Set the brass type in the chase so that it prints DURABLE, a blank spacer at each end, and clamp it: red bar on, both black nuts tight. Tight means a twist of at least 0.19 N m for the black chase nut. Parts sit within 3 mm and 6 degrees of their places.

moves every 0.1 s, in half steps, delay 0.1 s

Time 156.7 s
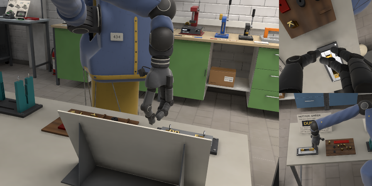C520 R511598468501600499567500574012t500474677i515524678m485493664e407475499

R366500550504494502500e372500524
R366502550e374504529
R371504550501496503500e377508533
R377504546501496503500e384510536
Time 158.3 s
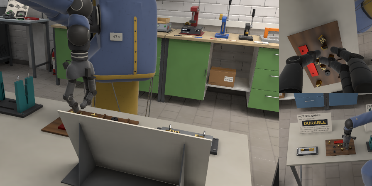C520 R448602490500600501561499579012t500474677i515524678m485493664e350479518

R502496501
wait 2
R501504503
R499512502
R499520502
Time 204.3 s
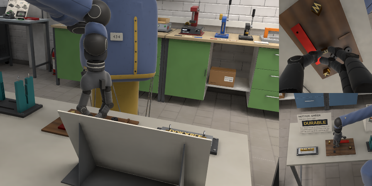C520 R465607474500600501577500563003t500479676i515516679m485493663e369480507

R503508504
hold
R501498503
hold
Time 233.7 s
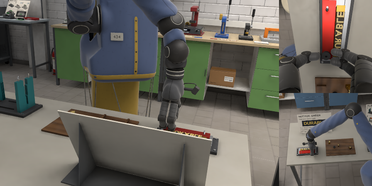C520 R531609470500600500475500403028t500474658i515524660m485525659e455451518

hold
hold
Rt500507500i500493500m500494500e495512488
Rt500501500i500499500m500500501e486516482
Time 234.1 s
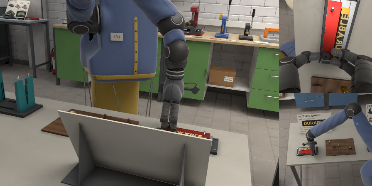C520 R531609470500600500476500403028t500474658i515524660m485524659e455451518

R499498502500502500500t500503499i500498499m500498500e485518481
R499498502500510500500t500501500i500497500m500497500e485520481
R501500503500546500500t500503500i500495500m500495500e464542460
R501498503500582500500t500503501e433576431
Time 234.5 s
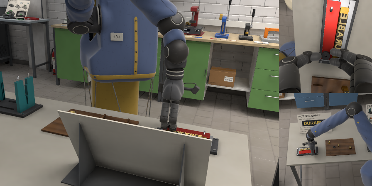C520 R531609469501600500469500405020t500478658i515520660m485521660e449456513

R499498502500600500500t500498500i500495500m500495500e440578437
R497500501502604501500t500500499i500499500m500499500
R501498503501602503500t500506497i500497498m500496498
R502498505499604502500t500512495i500494497m500493496
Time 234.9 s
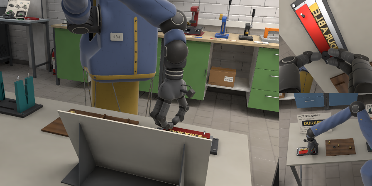C520 R531609469501600500413501451017t500477658i515516660m485517660e438468503

R503498504499604502500t500514493i500492495m500492495
R501500503500602500500t500512494i500491495m500491495e486542478
R500500504500602500500t500513494i500489495m500489495
R500500504500600500500
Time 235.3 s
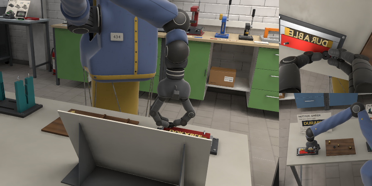C520 R531609469500600499404500526015t500480658i515516660m485517660e434476498

R500500504502600501500e487540480
R500500504503598499500
R500500504500598500500
R500500504500594500500t500512494i500491495m500491495e500522491
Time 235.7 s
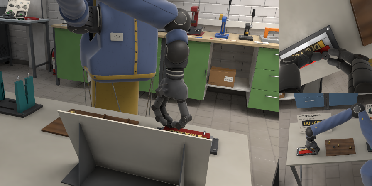C520 R531609469500600500448500585014t500479658i515516660m485516660e431484494

R502500505500588500500t500511494
R502500505500586500500t500511495i500492496e495522491
R502500505500588500500m500492496
R502500505500594500500
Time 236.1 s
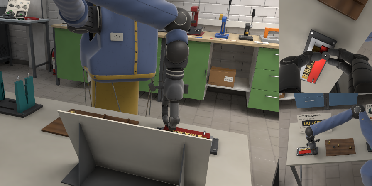C520 R531609469500600500513500599014t500479658i515516660m485516660e429488493

R503500504500598500500t500510495
R503500504500598500500e495536488
R503500504501598498500
R503500504500598500500e494532490
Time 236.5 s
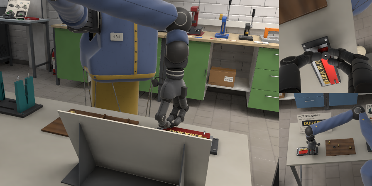C520 R531609470500600500576500565014t500479658i515516660m485517660e427495490

R501500503500598500500
R504500502500600500500
R502500501500600500500e497530492
R502500501500598500500
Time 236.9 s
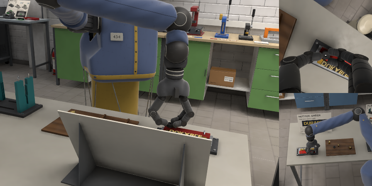C520 R531609470500600500600500496014t500480658i515516660m485517660e426501489

R502500501500598500500
R502500501501596498500e500518496
R502500501501592498500e504492502
R500500500500586500500e504494502
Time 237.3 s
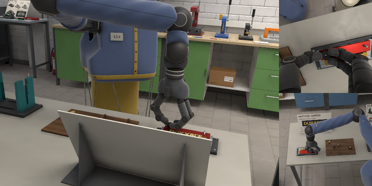C520 R531609470501600500572500431014t500480658i515516660m485517660e425503488

R500500500500558500500
hold
hold
hold
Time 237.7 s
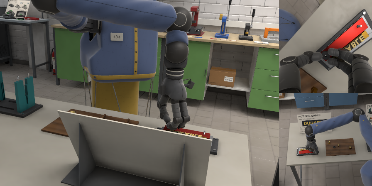C520 R531609470501600500544500410014t500480658i515516660m485517660e425504488

Rt500506497i500495497m500495497e504492502
R502500501t500501500i500499500m500499500e509482504
R502498501500496500500t500499500i500501500m500501500e506480505
R502498501500488500500t500497500i500503500m500503500e506480505
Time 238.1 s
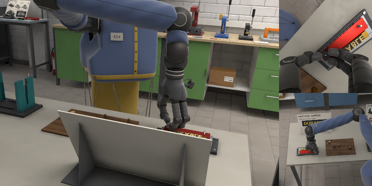C520 R531609470500600500545500411015t500479658i515516660m485517660e426500489

R502500501500456500500t500496500i500504500m500505500
R502500501500420500500t500494500i500509500m500507500e508478506
R501496503500404500500i500507500
R503494504498402499500t500499500e511470510
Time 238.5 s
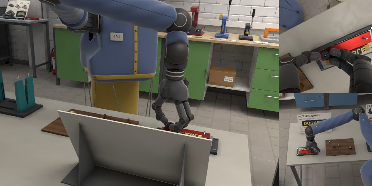C520 R531609469500600501582500443028t500473658i515523660m485523660e427495491

R503496504498402499500i500501500
R501496503499400502500
R500498504499402502500e515476510
R503498504500408500500
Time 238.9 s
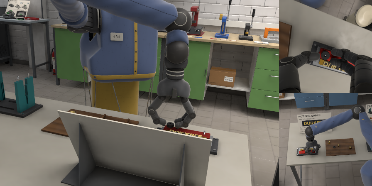C520 R531609470500600500599500514029t500473658i515525660m485524660e430488493

R503498504500414500500e511476510
R501496503500414500500e508486506
R501496503498408499500
R499500502500404500500
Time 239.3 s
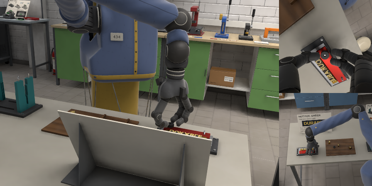C520 R531609470500600500568500573029t500474658i515525660m485524660e431483495

R501496503500404500500e518470513
R503496504498402499500
R503496504498400499500
R501496503499400502500e522468518
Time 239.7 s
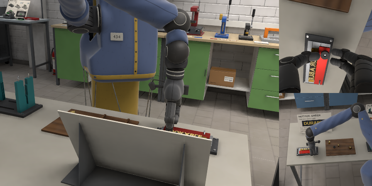C520 R531609470500600500500500600029t500474658i515525660m485524660e434476498

R499498502499398502500
R501498503498398499500e523466520
R501498503498396499500
R501494503500398500500
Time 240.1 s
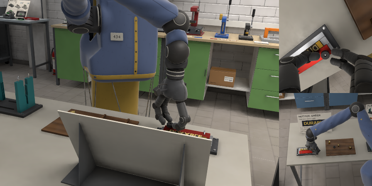C520 R531609470500600500430500571029t500474658i515525660m485524660e439467503

R501496503500398500500e527470522
R502498501498398499500
R502498501498398499500
R501496503500398500500e531472527
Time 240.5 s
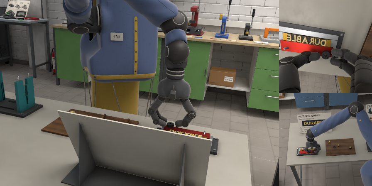C520 R531609470500600500400500502029t500474658i515525660m485524660e445460509

R501496503500398500500
R503496504500396500500
R502496501498394499500
R501498503498396499500
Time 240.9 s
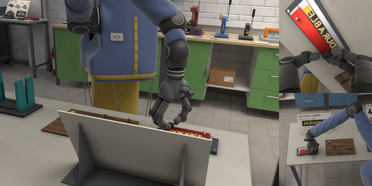C520 R531609470500600500428500430029t500474658i515525660m485524660e452453516

R501498503500402500500e526488515
R501498503500420500500e513500502
R502498501500456500500
hold
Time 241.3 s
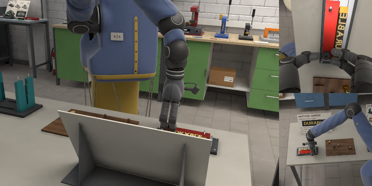C520 R531609470500600500477500403029t500474658i515525660m485524660e456451518

hold
hold
hold
R501498503498502499500t500503501i500497500m500497500e492512489
Rt500511501i500489500m500494500e485518481
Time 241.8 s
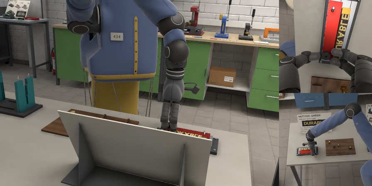C520 R531609470500600500476500403027t500474659i515524660m485524660e455451518

R499498502500504500500t500510500i500495500e486520479
R500498500500510500500t500503499i500494499m500494499e486520479
R500498500500544500500t500496499i500496500m500494500e464542460
R500498500502582501500t500501498i500497499m500498499e433578431
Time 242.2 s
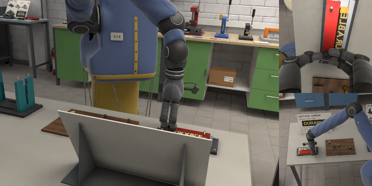C520 R531609470501600500462500407016t500479659i515516660m485518661e449455513

R497500501502602501500t500507496i500495497m500495497
R498500504500604500500t500512493i500492494m500491494
R502498505499604502500t500513493
R500498504502606501500t500513494i500491496m500490495
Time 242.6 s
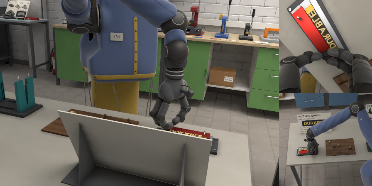C520 R531609469500600499409500459014t500479658i515515659m485518660e439468503

R500498504502604501500
R499498506500602500500m500489495
R499498506500602500500t500512494m500490495
R499500506500602500500t500511494e487540480
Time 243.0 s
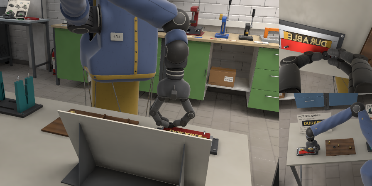C520 R531609469500600500406500535014t500480659i515515660m485517661e433477498

R501500507502602501500i500492496
R501500507502600501500t500510495i500493496m500491496
R502500505500598500500m500492496e493540483
R502500505500596500500e497520492
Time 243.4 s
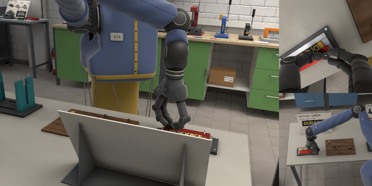C520 R531609469500600500455500589014t500480659i515514660m485517661e431484495

R502500505500590500500
R502500505502586501500t500509496i500494497e496528489
R502500505502590501500
R504500504500594500500
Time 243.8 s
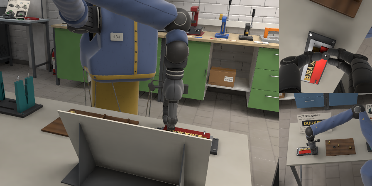C520 R531609469500600500521500598014t500480659i515514660m485517661e429488493

R504500504500598500500e493536488
R503500504500598500500
R504500502500598500500
R504500502500598500500e496534489
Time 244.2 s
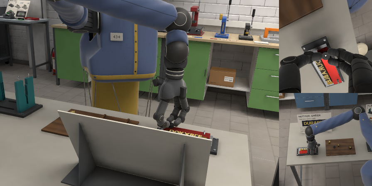C520 R531609470500600500581500558014t500480659i515514660m485518661e427495490

R504500502500600500500
R504500502500600500500e495530491
R503500499500600500500
R503500499500598500500
